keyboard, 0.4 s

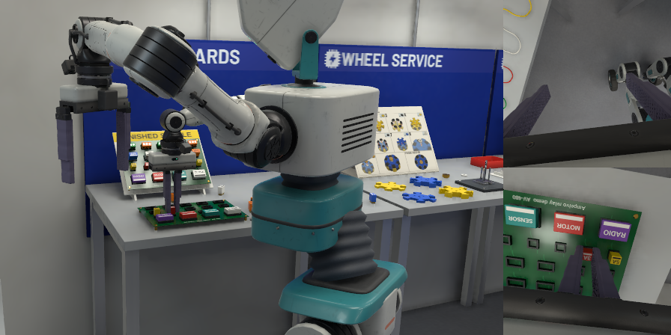R -216 492 1607, 0 100 0, -91 0 -42, 15. L -293 260 1084, 0 100 0, 54 0 84, 128. Base. Camera 529, 1 22 98, 100 -3 0

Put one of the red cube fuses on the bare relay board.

R> z15
